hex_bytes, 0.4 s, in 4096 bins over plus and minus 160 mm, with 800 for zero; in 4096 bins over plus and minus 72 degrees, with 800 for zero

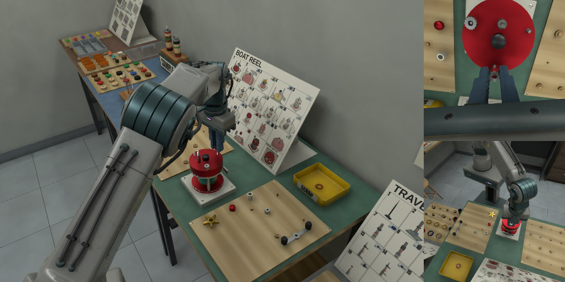R -16 591 748, 0 100 -1, -69 1 72, 14. Camera 731, -3 61 79, 100 5 0

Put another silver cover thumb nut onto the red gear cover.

8068068507F68077F7FFF
